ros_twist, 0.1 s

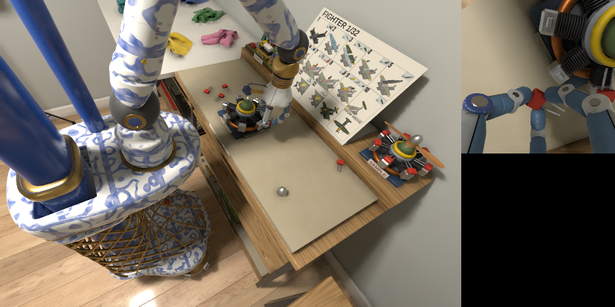R 438 -71 951, 1 -1 -100, 85 52 1, 18, tips 0 -17 146, 15 9 145, -15 9 146. Base. Camera 37 -445 1451, 35 49 -80, 88 -47 10

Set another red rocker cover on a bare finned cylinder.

twist: {linear: {x: -0.155, y: 0.125, z: -0.009}, angular: {x: 0.00, y: -0.02, z: 0.87}}
gripper: {position: 0.003}
thumb: {thumb_x: 0.000, thumb_y: 0.000, thumb_z: 0.000}
index: {index_x: 0.000, index_y: 0.000, index_z: 0.000}
middle: {middle_x: 0.000, middle_y: 0.000, middle_z: 0.000}
cmd_vel: {linear: {x: 0.000, y: 0.000}, angular: {z: 0.00}}
